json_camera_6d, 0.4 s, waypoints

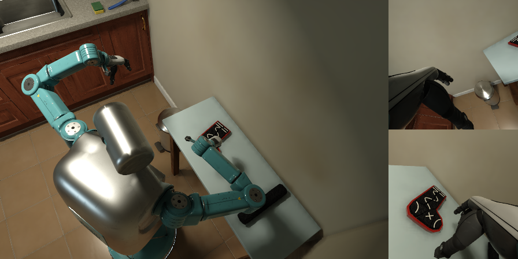R 88 101 1251, -5 51 86, 74 -56 38, 62, tips 15 -6 124, 15 100 125, 6 43 74. L -356 -262 1214, -6 51 86, -58 68 -45, 96, tips 15 12 123, 21 -106 124, 4 -106 125. Base. Camera 2055, 6 -51 -86
{"right": {"position": [0.088, 0.101, 1.251], "rotation": [-0.669, -0.657, 0.347, 0.741, -0.555, 0.377], "gripper": 0.062, "thumb": [0.015, -0.006, 0.124], "index": [0.015, 0.100, 0.125], "middle": [0.006, 0.043, 0.074]}, "left": {"position": [-0.356, -0.262, 1.214], "rotation": [0.816, 0.519, -0.255, -0.575, 0.682, -0.451], "gripper": 0.096, "thumb": [0.015, 0.012, 0.123], "index": [0.021, -0.106, 0.124], "middle": [0.004, -0.106, 0.125]}, "base": [0.000, 0.000, 0.000]}

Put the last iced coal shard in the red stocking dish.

{"right": {"position": [0.077, 0.107, 1.230], "rotation": [-0.674, -0.653, 0.347, 0.737, -0.556, 0.385], "gripper": 0.062, "thumb": [0.015, -0.006, 0.124], "index": [0.015, 0.100, 0.125], "middle": [0.006, 0.043, 0.073]}, "left": {"position": [-0.356, -0.262, 1.214], "rotation": [0.816, 0.519, -0.254, -0.575, 0.683, -0.451], "gripper": 0.096, "thumb": [0.015, 0.012, 0.123], "index": [0.021, -0.106, 0.124], "middle": [0.004, -0.106, 0.125]}, "base": [0.000, 0.000, 0.000]}
